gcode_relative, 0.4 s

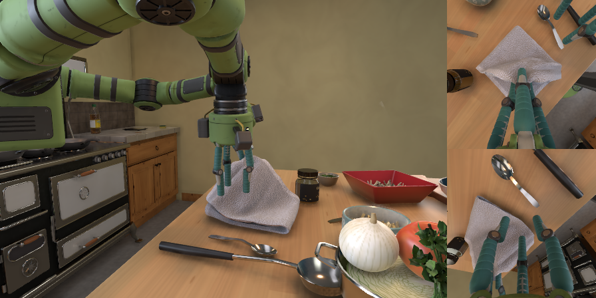R 411 -260 111, 6 7 -100, -97 -25 -7, 46. L 515 -166 133, -5 -50 -87, -93 -31 22, 12. Camera 121 -745 271, 48 86 -15, 87 -49 0

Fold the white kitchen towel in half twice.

T2 G91 G1 X12.1 Y32.7 Z-11.5 A-0.1 B0.0 C-2.6 S6.4
